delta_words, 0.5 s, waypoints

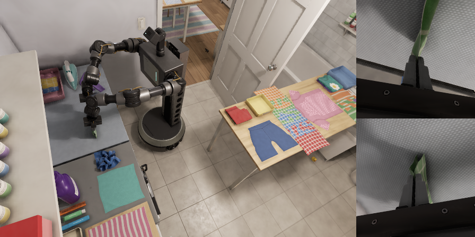R -564 1278 936, -19 98 -8, 91 21 36, 2. L -485 1277 738, -19 98 -8, 91 21 37, 2. Base. Camera 2238, 8 83 56, 100 -9 0

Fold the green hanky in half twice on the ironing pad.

R right 30 down 10 away 12 tipnear 2 tipleft 5 open 1 L right 29 down 11 away 11 tipnear 2 tipleft 5 open 1 B500500499
